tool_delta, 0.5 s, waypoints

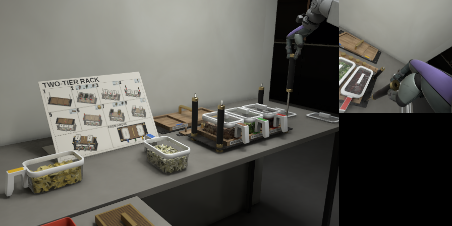R 517 137 1389, -1 100 0, -34 -1 94, 17, tips 15 29 122, 24 61 123, 6 62 123, -8 29 64, -17 31 57. Base. Camera 1274, 0 27 96, 100 0 0

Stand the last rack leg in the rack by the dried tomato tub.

R499499604500500500486t501511497i499496499m500493497r499500498l501500501
